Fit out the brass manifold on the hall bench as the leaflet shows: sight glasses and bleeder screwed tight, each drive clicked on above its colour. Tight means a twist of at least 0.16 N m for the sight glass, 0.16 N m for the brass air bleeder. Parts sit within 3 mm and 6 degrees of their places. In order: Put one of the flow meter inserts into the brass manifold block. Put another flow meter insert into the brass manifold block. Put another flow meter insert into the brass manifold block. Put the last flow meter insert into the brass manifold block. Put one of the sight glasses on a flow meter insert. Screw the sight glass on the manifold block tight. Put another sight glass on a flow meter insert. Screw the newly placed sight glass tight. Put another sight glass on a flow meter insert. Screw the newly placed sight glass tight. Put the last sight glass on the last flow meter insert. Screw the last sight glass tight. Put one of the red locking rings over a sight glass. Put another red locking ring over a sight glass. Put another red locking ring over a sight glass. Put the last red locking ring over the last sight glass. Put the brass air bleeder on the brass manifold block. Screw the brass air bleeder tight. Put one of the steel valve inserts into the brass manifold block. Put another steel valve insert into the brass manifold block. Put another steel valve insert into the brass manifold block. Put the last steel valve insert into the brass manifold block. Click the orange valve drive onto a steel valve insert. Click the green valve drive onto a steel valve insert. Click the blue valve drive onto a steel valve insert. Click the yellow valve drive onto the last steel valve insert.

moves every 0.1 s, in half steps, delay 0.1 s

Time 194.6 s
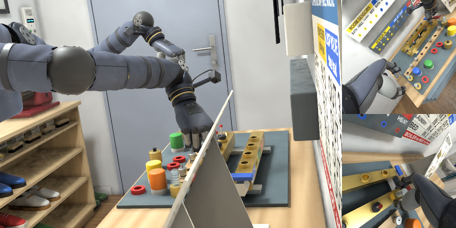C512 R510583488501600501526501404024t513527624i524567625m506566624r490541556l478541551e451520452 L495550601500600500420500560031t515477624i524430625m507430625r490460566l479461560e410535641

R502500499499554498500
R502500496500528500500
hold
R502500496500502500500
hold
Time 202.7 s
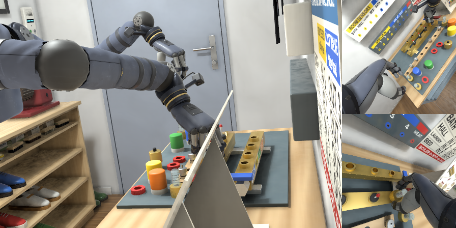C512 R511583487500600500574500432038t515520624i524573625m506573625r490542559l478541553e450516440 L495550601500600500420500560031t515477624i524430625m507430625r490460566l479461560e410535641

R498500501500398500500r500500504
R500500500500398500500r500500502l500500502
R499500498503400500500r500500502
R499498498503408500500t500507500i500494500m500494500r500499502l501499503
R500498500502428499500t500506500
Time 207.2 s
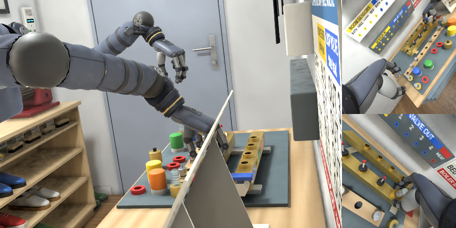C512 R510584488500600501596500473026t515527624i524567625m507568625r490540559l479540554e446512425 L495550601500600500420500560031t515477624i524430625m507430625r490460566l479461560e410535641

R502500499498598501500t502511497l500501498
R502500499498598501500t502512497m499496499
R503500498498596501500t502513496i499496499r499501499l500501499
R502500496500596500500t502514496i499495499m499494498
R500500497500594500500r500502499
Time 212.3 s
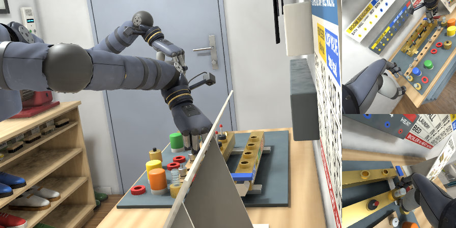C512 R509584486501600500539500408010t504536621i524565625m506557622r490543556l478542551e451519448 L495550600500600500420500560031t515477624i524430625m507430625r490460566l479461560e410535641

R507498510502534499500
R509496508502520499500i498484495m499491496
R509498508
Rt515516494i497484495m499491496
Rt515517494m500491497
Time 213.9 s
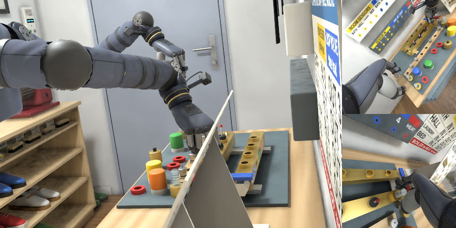C512 R511583487501600500561499421034t510522624i524572625m506572625r490541564l479540556e451517445 L495550601500600500420500560031t515477624i524430625m507430625r490460566l479461560e410535641

R497500500501390502500t504498500i499500500r500500502
R496498495500392500500t499509500i500497500m500496500l500499503 L499498496
R495500496500410500500t497514500i500488500m500488500
R499498498502434499500t498512500
R500500503502466499500t499503500i500498500m500498499 L501500504
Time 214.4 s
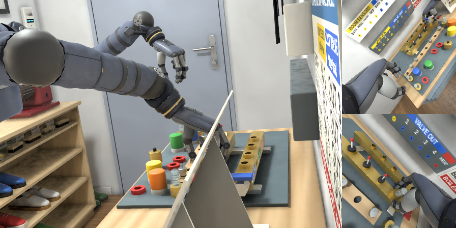C512 R511583487501600500600499502027t516526624i524568626m506567626r490540566l478539560e445511422 L495550600500600500420500560031t515477624i524430625m507430625r490460566l479461560e410535641

R498500504500494500500t500505498i499498498m500500498r500500498l501500498 L498500504
R500500503501518502500t500510497i499496498m500499498r500500497
R500500503501538502500t500508498m500497499r500500497l501500497
R501500502500562500500t501508498i500494499m500496499r500500497
R501500502500580500500t503509498i499493499m500495499r500500497l501500497
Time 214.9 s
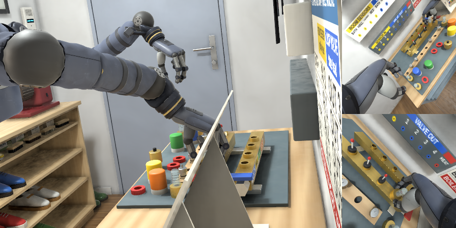C512 R510584487500600500599500490024t513528624i524568625m506566624r490540563l479539557e445511422 L495550600500600500420500560031t515477624i524430625m507430625r490460566l479461560e410535641

R501498502499572498500t505509498m500496499r500500497
R501498502499554498500t508509498i499495499r500500497l500500498
R500498503500532500500t511509499r500500497l500500498
Rt513510499l500501498
hold
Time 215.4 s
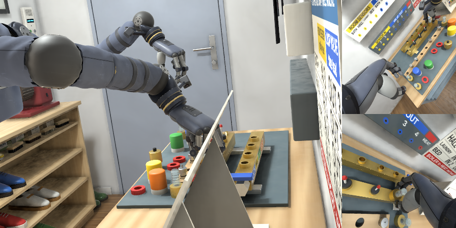C512 R510584487501600500583500444022t509528623i524567625m506565625r491540559l479539553e449514434 L495550600500600500420500560031t515477624i524430625m507430625r490460566l479461560e410535641

Rt512509498i498494498m500498499r499501498l500501499
Rt512511497i498492498l500501499
R505500506500504500500t513521493i498487496m499494498r500502499
R505498506500510500500t514528489i498484495m499491496l500501500
R505498506500518500500i498484495l500501500
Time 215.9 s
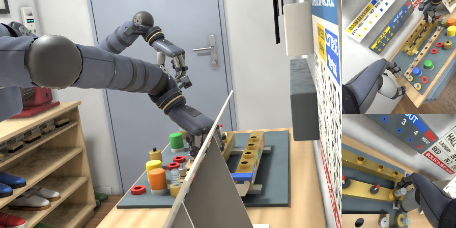C512 R510584486500600500581500442019t510529623i524567625m506561623r490542557l479541552e449514434 L495550600500600500420500560031t515477624i524430625m507430625r490460566l479461560e410535641

R505498506502526499500i498483495m500495498r499501499
R505498506502538499500t515527489
R506498505500548500500t517527489l500500499
R508498507500546500500t518526489i496484494
R508498507500536500500
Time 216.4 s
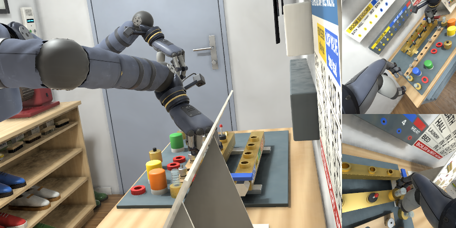C512 R510584486500600500559500419016t508532622i525565625m506560623r490543556l478542551e450516441 L495550600500600500420500560031t515477624i524430625m507430625r490460566l479461560e410535641

R506498505500522500500t521526489i496484494m500495498
R508498504
hold
hold
hold
Rt512515495i499491497m500497499 L504496502500494500500
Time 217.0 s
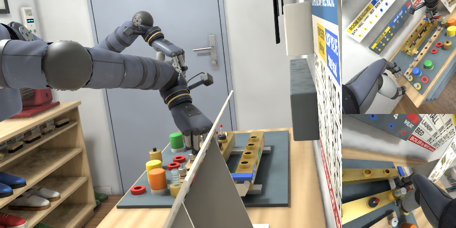C512 R509584487500600500549500413016t508532622i523566625m506560623r490543556l478542551e451517446 L495550600500600500420500560031t515477624i524430625m507430625r490460566l479461560e410535641

R508496504502500499500t501501500i500499500m500499500 L503492500500488500500
R508494504t500499500i500501500m500501500 L504500499500480500500
R508490504t501498500i500503500m500503500 L504516499498470501500t500502500i499498500m500498500
R505478504t502497500i500504500m500504500 L504532499498466501500
R504464502t505492500i500507500m500508500r500499502l500499501 L503540500500464500500t500503500i500496500m500497500
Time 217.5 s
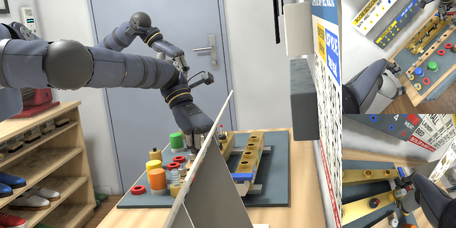C512 R510583487500600500549500413023t505528622i524568625m506563623r490543556l478542551e451517446 L496551600500600500410500544033t515478624i524429625m507429625r490460566l479461560e408534641

R500446497499496498500t508490501i500506500m500511501r500500504l500499504e500476483 L502544499500464500500
R491436492500488500500t507493501i500503500m501508501r500499503l501498506e499474473 L503544498502464499500t500503500i500497500m500497500
R481438482500478500500t504497501m501504501r500498506l501500504e492464446 L502542496502464499500
R471446469500470500500t502500501r500499505l500500503 L499540496500464500500t500502500m500498500
R461454462500466500500l500500502 L499540496500464500500i500499500
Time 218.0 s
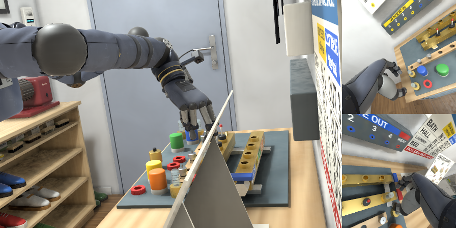C512 R508568485501600500559499419041t514519624i524574625m506574625r490540562l478540556e451509439 L496563600500600500401500510041t515481624i524425625m507425625r490460566l479461560e405539640

R455458461501466502500r500500502 L502538499502464499500
R453464461500466503500r500500502l501500501 L502540499501462502500
R451466459498466501500l501500501 L502540499501464502500
R452470456500464500500r500500501 L502540499500466500500
R449472453501464502500l500499501 L499538498500466500500
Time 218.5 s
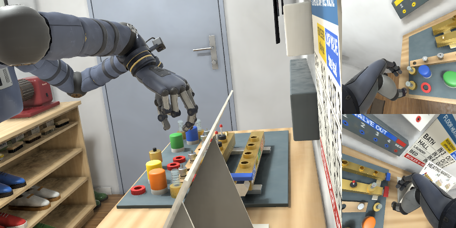C512 R495557473501600500582499443040t514519624i524574625m507574625r490541566l479540559e442501416 L497574600500600500403500475042t515482624i524424625m507424625r490460566l479461560e407548635

R451472452501466502500 L499532498502476499500
R452472453500466500500t501500500 L500524497502488499500
R451476455498466501500 L500514500
R451478455498466501500
R448482454500466500500
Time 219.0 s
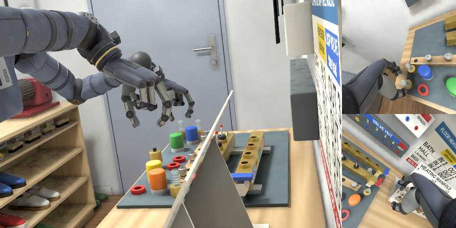C512 R481550461501600500597499474040t515519624i524574625m507574625r490540566l478539559e425498395 L497581599500600500408500461042t515482624i524424625m507424625r490460566l479461560e407554631

R447488453501466502500
R449494453501466502500
R455500457500470500500
R468508471500478500500
R485514486500486500500 L500500500
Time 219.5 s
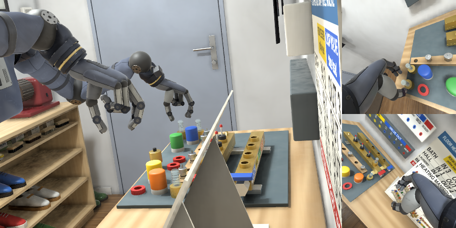C512 R468548448501600500600499504040t515519624i524574625m507574625r490540566l478539559e400499380 L497581599500600500408500461042t515482624i524424625m507424625r490460566l479461560e407553631

R496512495501492502500
hold
hold
hold
L498514501
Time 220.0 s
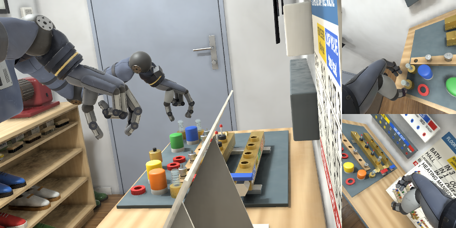C512 R467550447500600501600500510040t515519624i524574625m507574625r490540566l478539559e395501378 L497581599500600500408500461042t515482624i524424625m507424625r490460566l479461560e407553631

L498530501
L500546500
L500556500
L498550501
L499534498
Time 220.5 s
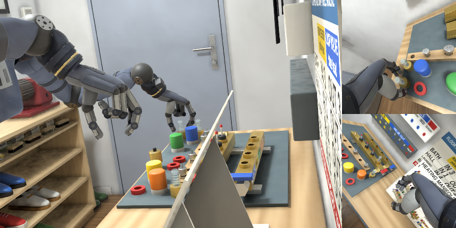C512 R467550447500600501600500509040t515519624i524574625m507574625r490540566l478539559e395501378 L496592599500600500408500461042t515482624i524424625m507424625r490460566l479461560e404556630

L499518498
L499510498
hold
hold
Lt500495500i500504500m500505500
Lt500488500i500512500m500512500
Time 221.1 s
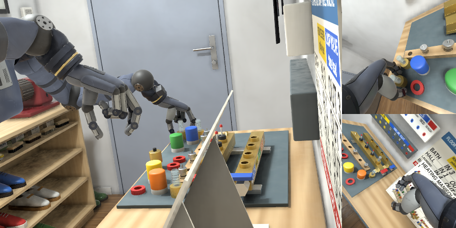C512 R467550447500600501600500509040t515519624i524574625m507574625r490540566l478539559e395501378 L496596599500600500408500461042t515482624i524424625m507424625r490460566l479461560e403558628

Lt500488500m500512500
Lt500498500i500501500m500502500
Lt501494498i499500499m499502498r500500498l500500498
Lt501488496i499503498m499504497r500500497
Lt501486496i499505498m500506497r500500497l501500497
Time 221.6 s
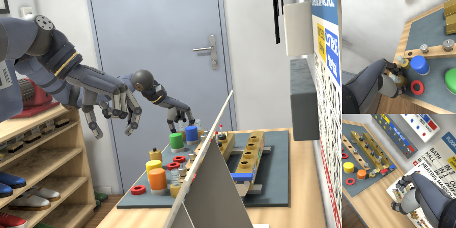C512 R467550447500600501600500509040t515519624i524574625m507574625r490540566l478539559e395501378 L496596599500600500408500461027t515474625i524432625m506432626r490460566l479461559e403558629

L500498500t501486496i499507498m500508497r500500497
L500494500i499508499r500500497l501499497
L500480500500498500500r500500497
L502464499500496500500m500508497r500500497l500500498
L508444481500484500500t500486496r500500497l500500498
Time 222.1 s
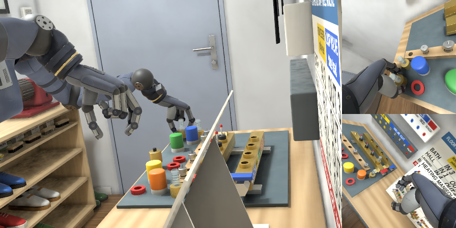C512 R467550447500600501600500509040t515519624i524574625m507574625r490540566l478539559e395501378 L496594599500600500408500460025t515472624i523432625m506432625r490460561l479460555e403558629

L518432461500472500500l500500498
L528436441500466500500r500499498l500499498
R500500497 L534446429500462503500
L535456421500462503500
L534462419500464500500r499499499l500499499e589494415
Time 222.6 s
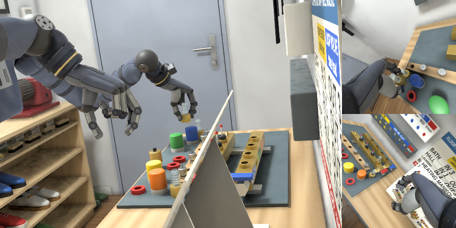C512 R467550447500600501600500509040t515519624i524574625m507574625r490540566l478539559e395501378 L503577585500600499424499435025t515472624i523433625m506433625r491459557l479460552e426561610

L528472434502472499500e573472450
L523478450502482499500e565428506
L515486464500486500500m500508498r500498499l500499500e560404532
L513490470498484501500e551412521
L517488462498482501500e552420496
